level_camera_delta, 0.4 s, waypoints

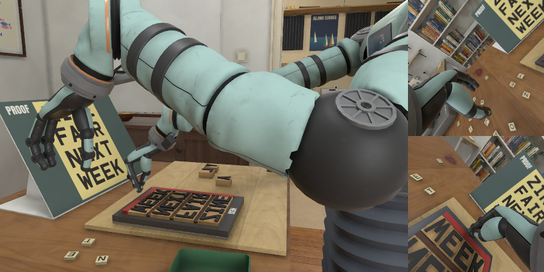R -150 245 700, 0 100 0, -97 0 23, 0, tips 11 42 103, 19 38 104, 3 42 106. L -195 112 430, 0 100 0, 96 0 -29, 48, tips 13 -9 105, 18 -70 105, 4 -70 105. Base. Camera 313, 0 17 99, 100 0 0

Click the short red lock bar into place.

R499515499500506500500t501495501i499503501m500499499 L500500500500500500501t500500500i500501500m500500500 B500500500
